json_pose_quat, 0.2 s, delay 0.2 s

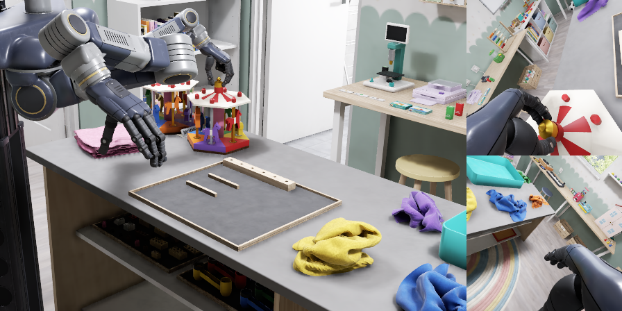R 297 -468 387, 1 0 -100, 94 -34 2, 96, tips 15 -12 123, 21 106 124, 4 106 125, -13 107 122, -28 104 102. L 404 670 227, 0 1 -100, -100 7 0, 22, tips 15 -29 124, 24 -66 125, 6 -65 125, -10 -42 57, -22 -41 52. Base. Camera 502 -1612 816, -2 94 -35, 100 3 2
{"right": {"position": [0.297, -0.468, 0.387], "rotation": [0.006, 0.819, 0.573, 0.005], "gripper": 0.096, "thumb": [0.015, -0.012, 0.123], "index": [0.021, 0.106, 0.124], "middle": [0.004, 0.106, 0.125], "ring": [-0.013, 0.107, 0.122], "little": [-0.028, 0.104, 0.102]}, "left": {"position": [0.404, 0.670, 0.227], "rotation": [0.004, -0.683, 0.730, 0.005], "gripper": 0.022, "thumb": [0.015, -0.029, 0.124], "index": [0.024, -0.066, 0.125], "middle": [0.006, -0.065, 0.125], "ring": [-0.010, -0.042, 0.057], "little": [-0.022, -0.041, 0.052]}, "base": [0.000, 0.000, 0.000]}

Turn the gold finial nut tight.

{"right": {"position": [0.298, -0.469, 0.386]}, "left": {"position": [0.404, 0.667, 0.227], "rotation": [0.005, -0.559, 0.829, 0.003], "gripper": 0.007, "thumb": [0.016, -0.037, 0.121], "index": [0.023, -0.061, 0.124], "middle": [0.006, -0.061, 0.124], "ring": [-0.011, -0.042, 0.056], "little": [-0.021, -0.042, 0.051]}}
